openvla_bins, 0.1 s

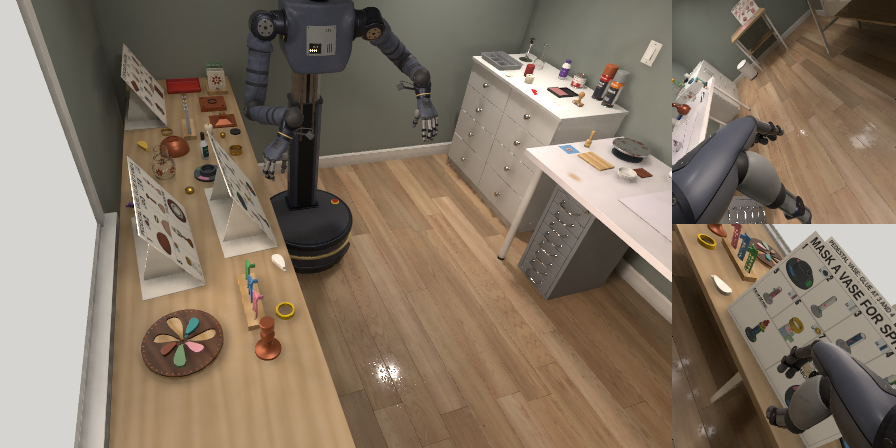R -226 -192 1713, -8 76 65, -62 47 -63, 46, tips 14 16 124, 24 77 125, 7 77 125, -10 40 66, -21 39 59. L 358 -395 1909, -7 76 65, -29 -64 71, 96, tips 15 12 123, 21 -106 124, 4 -106 125, -13 -107 122, -28 -104 102. Base. Camera 1890, 7 -76 -65

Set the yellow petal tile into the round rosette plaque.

128 128 128 128 128 128 123 128 128 128 128 128 128 128 128 128 128 128 128 128 128 128 128 128 128 128 128 128 255 128 128 128 128 128 128 128 128 128 128 128 128 128 128 128 106 128 128
